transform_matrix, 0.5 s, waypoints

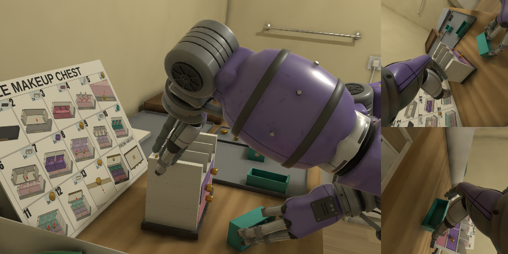R 506 186 46, 72 -43 -54, 51 86 -2, 96, tips 15 -12 123, 23 106 124, 6 106 125, -10 41 66. L 674 284 178, 40 2 -92, -3 100 0, 30, tips 15 -24 125, 21 -69 125, 4 -69 125, -13 -70 122. Base. Camera 499 814 426, 24 -92 -32, -95 -28 9
right matrix: -0.478 0.506 0.718 0.506 0.262 0.863 -0.433 0.186 -0.838 -0.019 -0.545 0.046; gripper: 0.096; thumb: 0.015 -0.012 0.123; index: 0.023 0.106 0.124; middle: 0.006 0.106 0.125; ring: -0.010 0.041 0.066
left matrix: -0.915 -0.032 0.403 0.674 -0.029 0.999 0.015 0.284 -0.403 0.003 -0.915 0.178; gripper: 0.030; thumb: 0.015 -0.024 0.125; index: 0.021 -0.069 0.125; middle: 0.004 -0.069 0.125; ring: -0.013 -0.070 0.122
base: 0.000 0.000 0.000

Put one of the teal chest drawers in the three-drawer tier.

right matrix: -0.472 0.506 0.722 0.528 0.265 0.862 -0.431 0.173 -0.841 -0.012 -0.541 0.028; thumb: 0.015 -0.011 0.123; middle: 0.006 0.106 0.126; ring: -0.010 0.041 0.065
